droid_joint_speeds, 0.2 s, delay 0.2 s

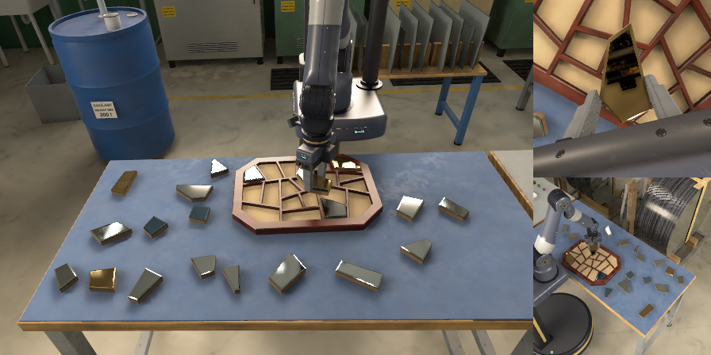R joints 10 36 106 1 38 -67, 425 -65 91, 0 1 -100, -83 56 1, 56. Torso joints 530. Base. Camera 1195 -135 722, -78 -5 -63, -3 100 -5

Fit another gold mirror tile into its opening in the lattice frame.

[0.39, 0.29, -0.48, 0.01, 0.16, -0.95, 0.58, 0.000, 0.000, 0.000, 0.00]
